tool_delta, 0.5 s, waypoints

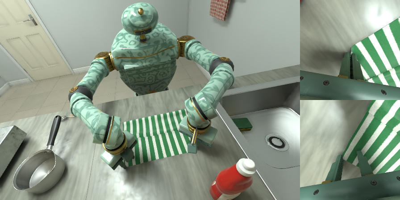R -156 496 202, 0 100 0, 61 0 80, 33. L 102 499 248, 1 100 0, -79 1 61, 3. Camera 1312, -10 69 72, 99 14 0

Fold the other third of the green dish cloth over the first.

R500500507500500500500 L500500502500500500501
